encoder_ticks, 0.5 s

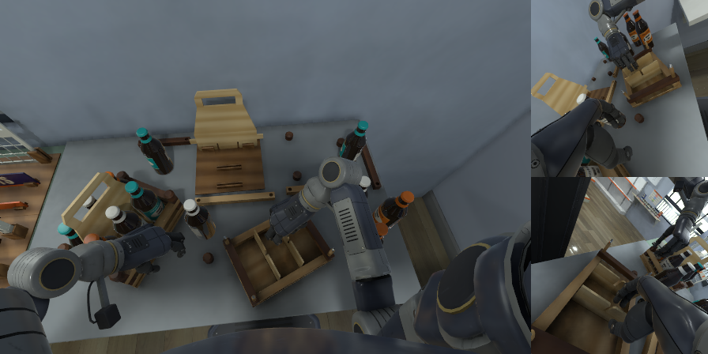R joints 41 0 -46 98 39 -106 -99, 300 -80 69, 1 4 -100, -37 93 3, 28, tips 15 25 124, 24 69 126, 6 69 125, -10 40 66, -21 39 59. L joints -55 -58 47 128 64 -54 -44, 250 203 132, -1 0 -100, -58 81 0, 41, tips 15 -19 124, 24 -75 125, 6 -74 125, -10 -40 66, -21 -39 59. Torso joints 710. Base. Head -6 60. Camera 98 -6 735, 49 -5 -87, -10 -99 0
2519,2046,1526,3164,2491,843,920,28,15,25,124,24,69,126,6,69,125,-10,40,66,-21,39,59,1419,1388,2582,3505,2774,1434,1545,41,15,-19,124,24,-75,125,6,-74,125,-10,-40,66,-21,-39,59,710,0,0,2048,1983,2732

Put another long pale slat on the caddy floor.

2499,2087,1523,3238,2545,784,1014,28,15,26,124,24,69,126,6,69,125,-10,40,66,-21,40,59,1419,1388,2582,3505,2774,1434,1545,41,15,-19,124,24,-75,125,6,-74,125,-10,-40,66,-21,-39,59,710,0,0,2048,1982,2732
